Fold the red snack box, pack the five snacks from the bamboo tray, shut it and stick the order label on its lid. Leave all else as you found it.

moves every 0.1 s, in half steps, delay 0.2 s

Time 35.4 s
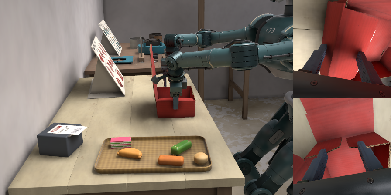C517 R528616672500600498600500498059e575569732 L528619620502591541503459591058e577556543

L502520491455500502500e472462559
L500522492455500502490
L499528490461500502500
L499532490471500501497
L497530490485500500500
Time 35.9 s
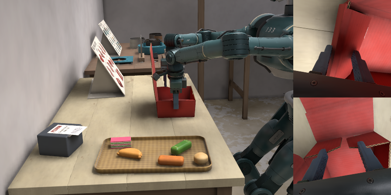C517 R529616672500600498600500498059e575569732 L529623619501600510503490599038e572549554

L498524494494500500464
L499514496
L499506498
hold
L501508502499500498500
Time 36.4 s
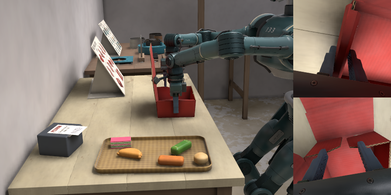C517 R529615672500600499600500498059e575569731 L528628617500600500504500600021e570550559

L501504502510500497500
L500504500518500497500
L499504498516498498500
L499504496
L499504496504498499500
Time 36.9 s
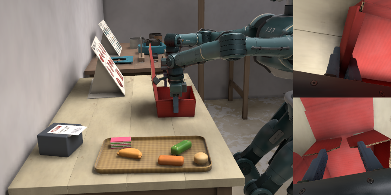C517 R529615672499600498600501498059e575569732 L528628616500600504504496600010e571550557

L501506496496498499500
L499506498496500499500
hold
hold
L501510498499500498507
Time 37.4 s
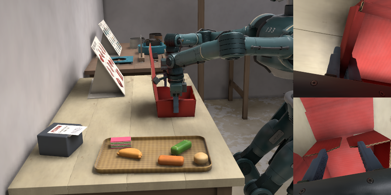C517 R529615672499600499600501498059e575569732 L528628616500600500504500600009e571550558

L502514499
L502522499
L502528499
L502532499499498498507
L500532500
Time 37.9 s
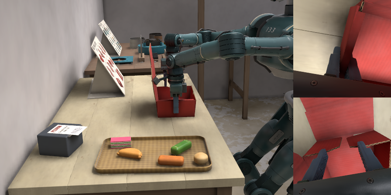C517 R529615672499600499600501498059e575569732 L528628616500600500504500600009e571550558

L501520502
L502508501499500498515
hold
hold
hold
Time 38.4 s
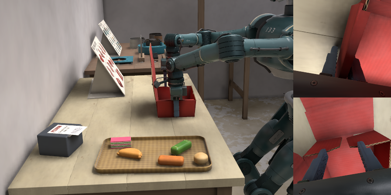C517 R529615672499600499600501498058e575569732 L529632616501600500504500600023e570552558

L498492501
L498460501
L498426501
L498410501494500502500
L498418501488500501500e503450518
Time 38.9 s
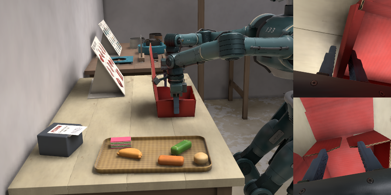C517 R529615672499600499600501498058e575569732 L529628616501600500503500600024e571550558

L499446502484500500500e499462527
L500478500483500498500e496478530
L499498498487500499500
hold
L498502501
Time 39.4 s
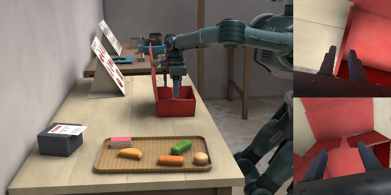C517 R529615672499600499600501498058e575569732 L529611616501599489503511599024e571540562

L498502501500500500497
hold
L498502501500500500497
L498502501500500500497
L498502501500500500497
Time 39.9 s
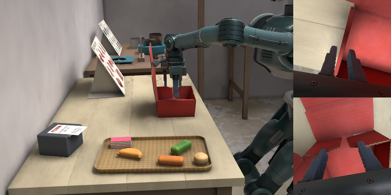C517 R529615672499600499600501498058e575569732 L529611616500599487503513599021e571540563

L500500500500500500497
L500500500500500500497
L498500501500500500497
L498502501500500500497
L498502501500500500497
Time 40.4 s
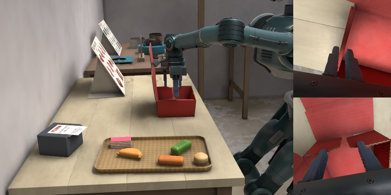C517 R529615672499600499600501498058e575569732 L529611616500599487503513599012e571540563

hold
L498502501500500500497
hold
L500502500499500498497
L500502500
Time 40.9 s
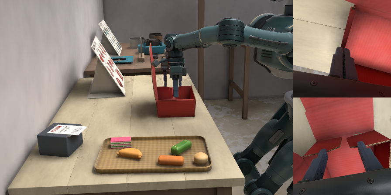C517 R529615672499600499600501498058e575569732 L529611616500599487503513599002e571540563

L498512499
L498524499
L499530498
L500526500
L500524500502500499500
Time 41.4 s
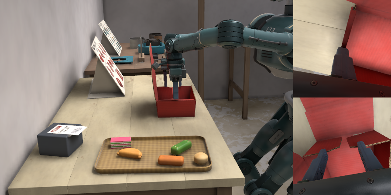C517 R529615672499600499600501498058e575569732 L529614615500599487503513599000e571541563

hold
hold
R506476507499492498500
R511442518496482499460
R508434545488462503460
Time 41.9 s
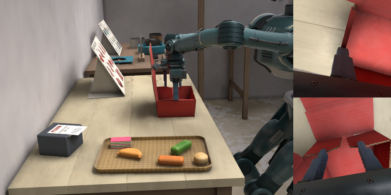C517 R529615673499600499600501498058e575569732 L529615616500599488503512599000e570542563

R505456573485442506460
R501476591481428507460
R502490593482424509465
R501508589480422511500
R499526583481422515500
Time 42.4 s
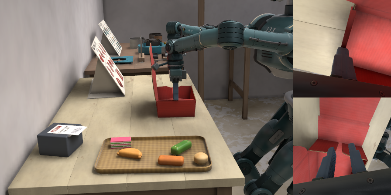C517 R531603689498599486590508543021e583565746 L529615616500599488503512599000e571542563

R500548572482424519500
R503564565481424524500
R504572563480426526500
R502574564482430525500
R502576545487446520500
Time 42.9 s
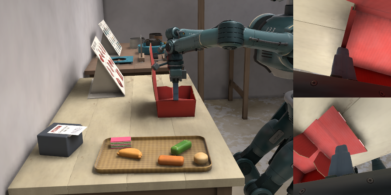C517 R532611707498595469546528584000e598570760 L529615616500599488503512599000e570542563

R500572523493466512500
R498546509
R499518502500496500500
hold
hold
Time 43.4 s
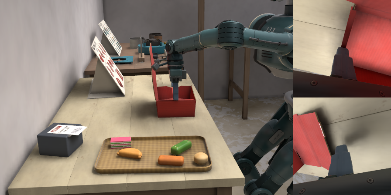C517 R533629717499591458504542591000e605577763 L529615616500599488503512599000e571542563

hold
hold
R496502499
hold
hold
R498502499
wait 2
R499514488
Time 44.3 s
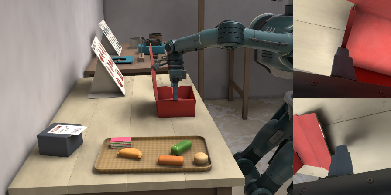C517 R532629717499591458504542591000e605577763 L529615616500599488503512599000e570542563

R500522475500498500500
R498518469
R495502472
R496480478
R497462482
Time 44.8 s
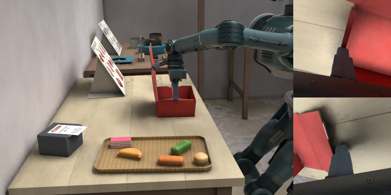C517 R533632712500591458503542591000e604578762 L529615616500599488503512599000e570542563

R499454480
R498454476
R497450466
R497448457498500501540
R495460466494500500540
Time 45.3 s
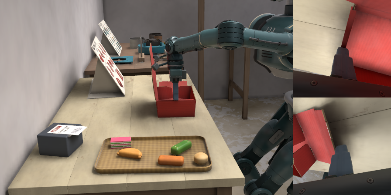C517 R532621706500591458503541591000e602576761 L529615616500599488503512599000e570542563

R494474477490500501540
R493474456492500500540
R490466424496500501540
R490470407498500501533
R491482411
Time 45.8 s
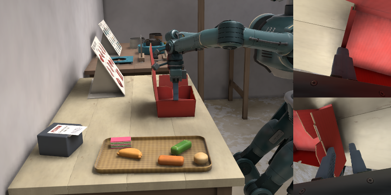C517 R532612698499589454503546589027e598574759 L529615616500599488503512599000e570542563

R493498417
R490508424
R490524432
R492536446
R495544464
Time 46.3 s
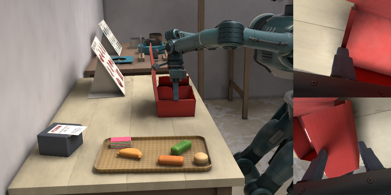C517 R530608674499588453503547588060e588575749 L529615616500599488503512599000e570542563

R497542482502500499500
R498538492508500498503
R498534499514500498500
R496522501512500499496
hold
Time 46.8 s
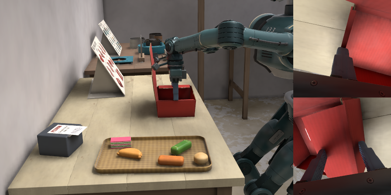C517 R530617667499590456504544590064e584579744 L529615616500599488503512599000e570542563

hold
hold
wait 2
R498510501518500499489
R499518502536500497481
R500522506545500497500
